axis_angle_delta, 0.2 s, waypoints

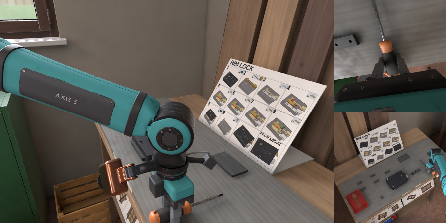R 636 -336 38, 0 0 -100, 5 -100 0, 33. Camera 464 -708 478, 37 84 -41, 92 -40 0

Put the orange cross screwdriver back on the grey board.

position: 0.8 0.0 1.7; rotation: -0.04 -0.12 0.99 3.6; gripper: 0.0
